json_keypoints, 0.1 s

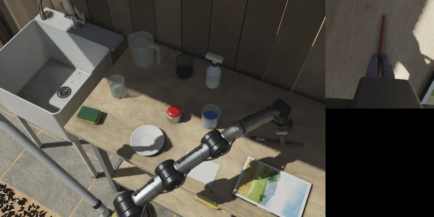R 566 -390 23, 9 -24 -97, -95 -32 0, 8. Camera -235 -322 1293, 47 30 -83, 48 -88 -5
{"arm": {"points": [556.2, -361.4, 139.4, 579.9, -385.8, 23.5, 552.9, -394.9, 23.4]}}

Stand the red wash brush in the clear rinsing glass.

{"arm": {"points": [553.3, -357.5, 159.5, 575.9, -382.4, 43.6, 551.3, -390.8, 43.5]}}
